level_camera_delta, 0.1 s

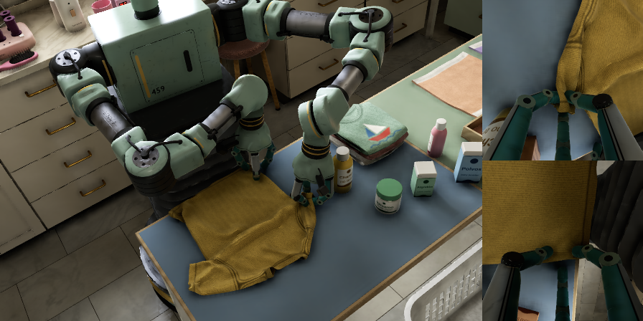R -71 867 851, -5 100 -3, -7 3 100, 36, tips 0 -26 146, 22 13 146, -23 13 147. L 54 862 727, -12 99 -7, -80 -14 -58, 4, tips 0 11 144, 7 -5 142, -9 -4 143. Base. Camera 1704, -9 70 71, 99 12 0

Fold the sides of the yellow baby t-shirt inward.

R500503500500500500501i500500500m500500500 L500500500500500500499t500485491i483510487m520510487 B500500500
